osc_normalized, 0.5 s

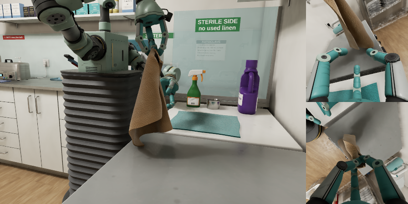R 461 -460 1157, 25 -10 -96, 45 -87 21, 7, tips 0 5 144, 7 9 148, -18 1 143. L 452 -306 986, 10 -95 -31, -99 -11 0, 54, tips 0 35 147, 30 -17 147, -30 -17 147. Camera 655 -1090 1142, -29 93 -21, 95 30 2

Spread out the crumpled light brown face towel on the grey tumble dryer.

[0.033, 0.176, 0.068, 0.116, -0.042, -0.413, 0.76, 0.000, 0.000, 0.000, 0.000, 0.000, 0.000, 0.000, 0.000, 0.000, 0.129, -0.034, -0.087, -0.082, -0.016, 0.338, 0.40, 0.000, -0.020, -0.003, -0.020, 0.013, -0.004, 0.015, 0.011, -0.003]
